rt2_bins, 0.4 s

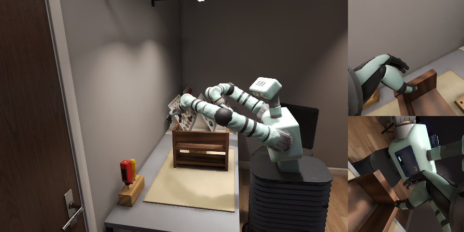R 350 2 305, -1 34 -94, -100 -3 0, 44, tips 12 11 104, 18 68 105, 3 68 105. L 678 14 305, 1 -42 -91, -100 -2 0, 44, tips 12 -11 104, 18 -68 105, 4 -68 105. Base. Camera 338 1479 821, 22 -93 -31, -98 -22 -4

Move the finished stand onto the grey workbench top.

0 128 128 113 127 129 126 114 128 128 128 128 128 128 128 128 128 128 128 113 129 128 128 115 128 128 128 128 128 128 128 128 128 128 128 128
